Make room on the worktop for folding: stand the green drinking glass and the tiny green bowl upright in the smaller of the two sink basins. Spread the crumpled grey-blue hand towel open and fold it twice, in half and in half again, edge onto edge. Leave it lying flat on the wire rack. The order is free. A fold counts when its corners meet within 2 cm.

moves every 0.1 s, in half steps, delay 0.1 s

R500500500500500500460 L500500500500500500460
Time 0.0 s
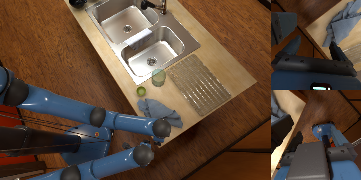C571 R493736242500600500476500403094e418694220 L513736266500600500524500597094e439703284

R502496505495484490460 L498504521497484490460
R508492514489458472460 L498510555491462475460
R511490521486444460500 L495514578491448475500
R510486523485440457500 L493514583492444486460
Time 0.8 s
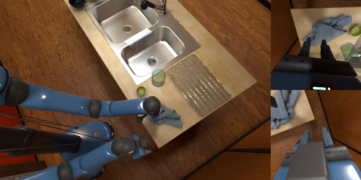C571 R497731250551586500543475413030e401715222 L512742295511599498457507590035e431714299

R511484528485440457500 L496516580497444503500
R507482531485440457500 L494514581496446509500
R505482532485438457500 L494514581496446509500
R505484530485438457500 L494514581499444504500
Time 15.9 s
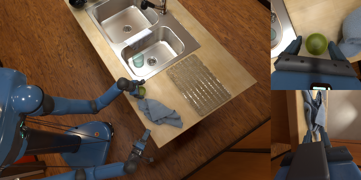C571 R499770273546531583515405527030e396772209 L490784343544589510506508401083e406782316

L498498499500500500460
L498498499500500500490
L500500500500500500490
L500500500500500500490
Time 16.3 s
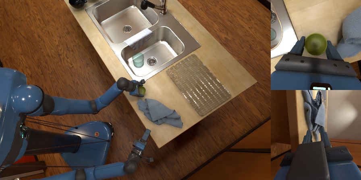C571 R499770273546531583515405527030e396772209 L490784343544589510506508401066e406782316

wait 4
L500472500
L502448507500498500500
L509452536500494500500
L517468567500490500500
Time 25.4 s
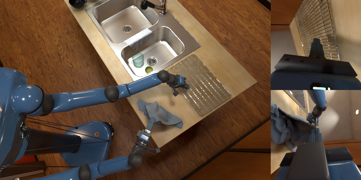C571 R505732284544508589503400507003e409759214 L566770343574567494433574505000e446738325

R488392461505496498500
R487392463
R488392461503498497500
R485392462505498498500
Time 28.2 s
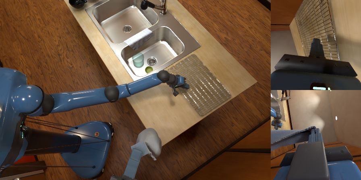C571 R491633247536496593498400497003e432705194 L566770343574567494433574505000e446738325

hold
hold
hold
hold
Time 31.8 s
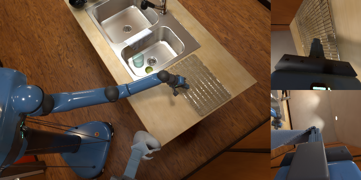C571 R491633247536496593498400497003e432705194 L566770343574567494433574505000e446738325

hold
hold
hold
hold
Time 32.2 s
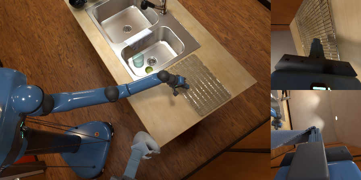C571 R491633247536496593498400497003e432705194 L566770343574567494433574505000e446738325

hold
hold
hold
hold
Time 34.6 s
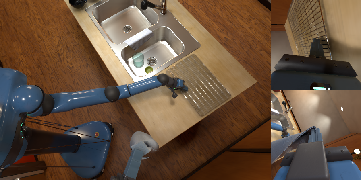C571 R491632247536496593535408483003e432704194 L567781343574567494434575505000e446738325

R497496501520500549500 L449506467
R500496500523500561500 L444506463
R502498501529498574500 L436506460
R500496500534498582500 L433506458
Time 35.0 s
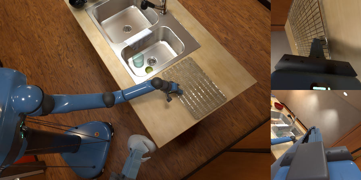C571 R491631247538497593572439468003e432704194 L554781335575566494434575505000e433760319

R498494499536498587500 L433506457
R498494499536498589500 L433506457
R500496500537498592500 L433506457
R501496503538498590500 L435506457
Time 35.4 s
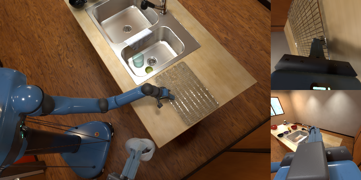C571 R491630247539496592592507461003e432704194 L539781326575566494434575505000e421773313

R501496503536498587500 L435506457
R500496500534498582500 L433506458
R498496499533500575500 L433506457
R498496499531500568500 L433506457
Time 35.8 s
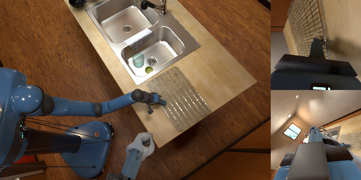C571 R491630247540496591566570474003e432703194 L525781317575566494434575505000e410781309

R500496500527498562500 L434506459
R502496501524498554500 L435506457
R502498501520500547500 L433506457
R500498500517500539500 L433506458
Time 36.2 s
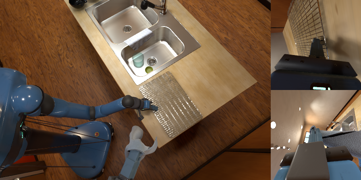C571 R491629247541496591528596491003e432703194 L510781308575566494434575505000e398786304

R500498500514500531500 L433506458
R500498500513500527500 L433506457
R499498502511500521500 L442506462
R500498500506500513500 L467506480
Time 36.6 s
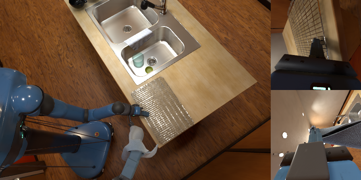C571 R491629247542496591505600502003e432703195 L496781299575566494434575505000e386790302

L490506494
hold
hold
R500500500
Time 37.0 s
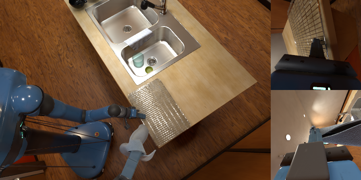C571 R491629247542496591501600503003e432703195 L493781297575566494434575505000e385790302

hold
hold
hold
hold
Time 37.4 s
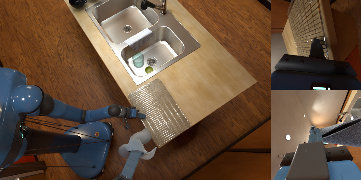C571 R491629247542496591501600503003e432703195 L493781297575566494434575505000e385790302

hold
hold
hold
hold
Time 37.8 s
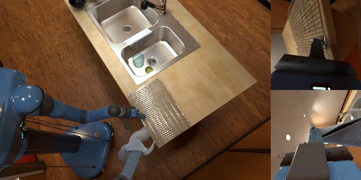C571 R491629247542496591501600503003e432703195 L493781297575566494434575505000e385790302

hold
hold
hold
hold
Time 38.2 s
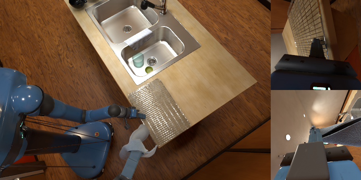C571 R491629247542496591501600503003e432703195 L493781297575566494434575505000e385790302

hold
hold
hold
hold
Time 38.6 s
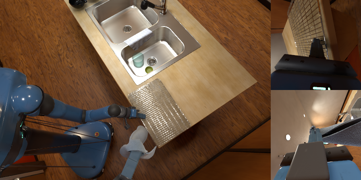C571 R491629247542496591501600503003e432703195 L493781297575566494434575505000e385790302

hold
hold
hold
hold
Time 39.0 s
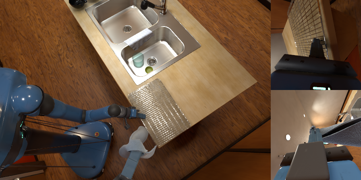C571 R491629247542496591501600503003e432703195 L493781297575566494434575505000e385790302

hold
hold
hold
hold
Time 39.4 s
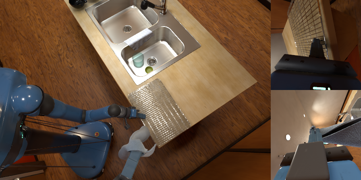C571 R491629247542496591501600503003e432703195 L493781297575566494434575505000e385790302

hold
hold
hold
hold
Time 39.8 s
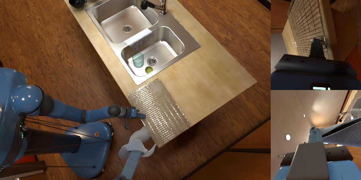C571 R491629247542496591501600503003e432703195 L493781297575566494434575505000e385790302

hold
hold
hold
hold
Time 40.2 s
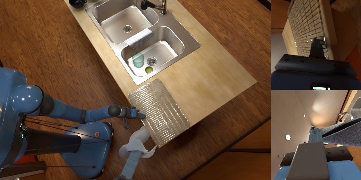C571 R491629247542496591501600503003e432703195 L493781297575566494434575505000e385790302

hold
hold
hold
hold
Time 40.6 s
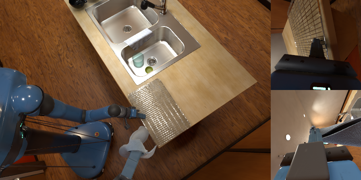C571 R491629247542496591501600503003e432703195 L493781297575566494434575505000e385790302

hold
hold
hold
hold
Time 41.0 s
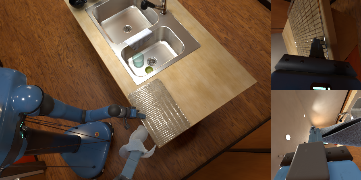C571 R491629247542496591501600503003e432703195 L493781297575566494434575505000e385790302

hold
hold
hold
hold
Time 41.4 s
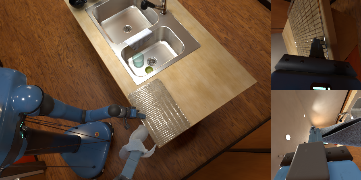C571 R491629247542496591501600503003e432703195 L493781297575566494434575505000e385790302

hold
hold
hold
hold
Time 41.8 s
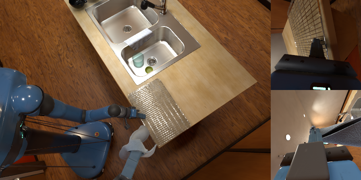C571 R491629247542496591501600503003e432703195 L493781297575566494434575505000e385790302

hold
hold
hold
hold
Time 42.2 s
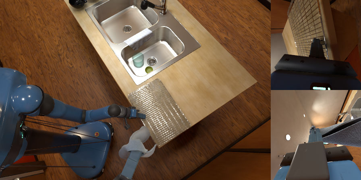C571 R491629247542496591501600503003e432703195 L493781297575566494434575505000e385790302

hold
hold
hold
hold
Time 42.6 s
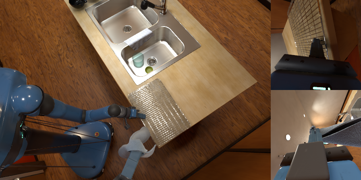C571 R491629247542496591501600503003e432703195 L493781297575566494434575505000e385790302

hold
R500500500495506491500 L498486499502502501500
R501500498492512482500 L499464497503504499536
R499500497489516479500 L496454499510508491500
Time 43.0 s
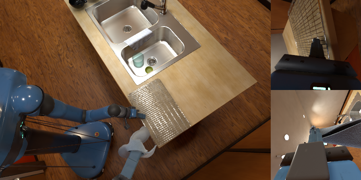C571 R491629247546496589508600500003e432704195 L493778297575566494435575507000e388790301

R498498499486520475500 L494460498517514485500
R496496500483524472500 L494468498521518480500
R498498499478526468500 L494472498521520478500
R499500497473530466500 L494474498521520478500
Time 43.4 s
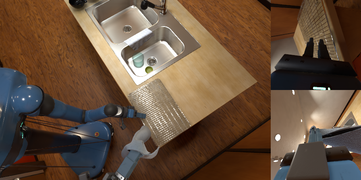C571 R491629246560496580528594483003e431707199 L492770296583556492448581527033e384790302

R499500497468534462500 L494476498521518478500
R499500497460538459500 L493476495522518476500
R501498498452544459500 L493476495520520476500
R499498497443548460500 L493476497520520478500
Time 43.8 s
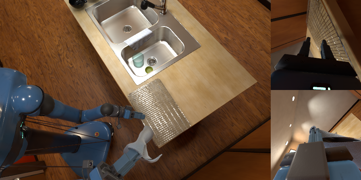C571 R491629245580497560544572446003e431710209 L491765295590542488468582547036e377791302

R497498497434552461500 L493476497521520478500
R499500497428554465500 L493478495521518478500
R499500497421558471500 L493478495521518478500
R498500495416560480500 L491476494522520476500
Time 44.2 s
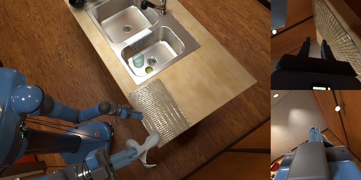C571 R491629245597497525525518405003e426710227 L490760294594529480490577563036e372792302

R498498495412560489500 L490478494522520476500
R497498497413560498500 L491478494521520478500
R497498497414560507500 L491476494521520478500
R498500495419556515500 L491478494521518478500
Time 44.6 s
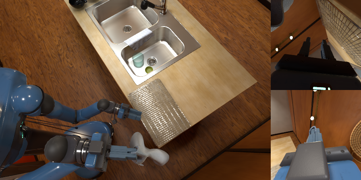C571 R490629243598498481482453413003e418708245 L488754293594517469513565575036e369792302

R497500497425552522500 L492478493521518478500
R497498497431550527500 L490478492522520476500
R499498497439546530500 L490478494522520476500
R499498497448540529500 L490478494521520478500
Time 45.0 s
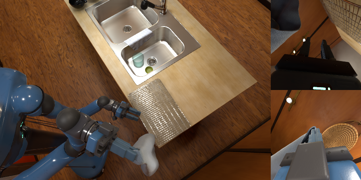C571 R490629242587498450472416454003e414704251 L486750292591508459532549581036e368792302

R497500497456536530500 L490478492521520478500
R497500497463530528500 L490478492521518478500
R499498497470526527500 L490478494521518478500
R499498497475524525500 L488480493523520479500
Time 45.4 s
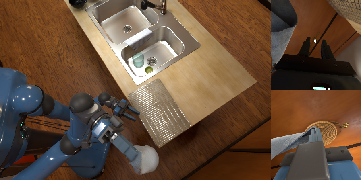C571 R490629242570497429488401492003e411695254 L483745290584500445553526581036e372792304

R497498497479520522500 L488480493521520478500
R498500499482516519500 L488480493522520476500
R498500499487514516500 L490482494521518478500
R499498497492508510500 L493488495511510487500
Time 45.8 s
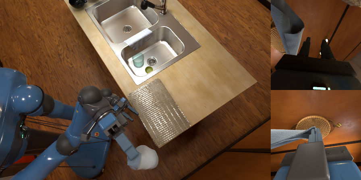C571 R489629242560497420503400507003e411688254 L481741289574497433567502574036e377791306

L498496499503504497500
hold
hold
hold
